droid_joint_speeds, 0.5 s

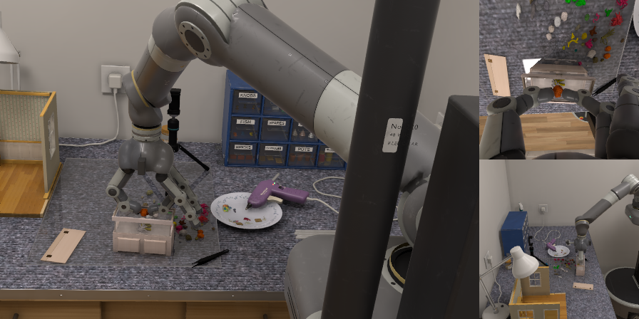R joints -57 61 -33 77 20 62 95, 583 395 92, -1 0 -100, -11 -99 0, 12, tips 0 -21 158, 30 110 169, 0 15 161, -30 110 168. Torso joints 780. Camera -558 349 767, 90 -12 -43, -9 -99 8

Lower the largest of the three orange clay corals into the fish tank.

[0.01, 0.05, 0.02, -0.01, 0.04, -0.05, 0.01, 1.00, 0.000, 0.000, 0.000, 0.000, 0.000, 0.000, 0.000, 0.000, 0.000, 0.000, 0.000, 0.000, 0.000]
